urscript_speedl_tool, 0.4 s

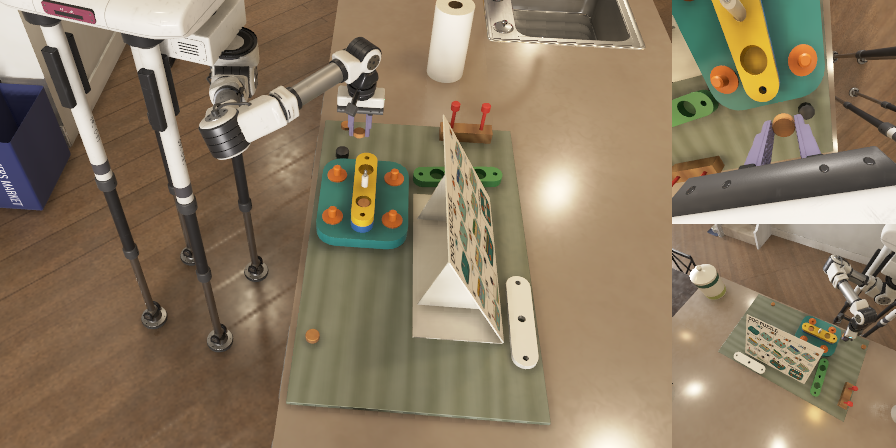R 68 1092 1250, 0 100 0, -100 0 8, 29. Base. Camera 1226, 1 76 65, 100 -1 0

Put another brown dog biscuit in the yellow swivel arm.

speedl(in_tool([0.173, -0.050, 0.000, 0.00, 0.00, 0.00]), a=5)
rq_move(194)
set_base([0.000, 0.000, 0.000])
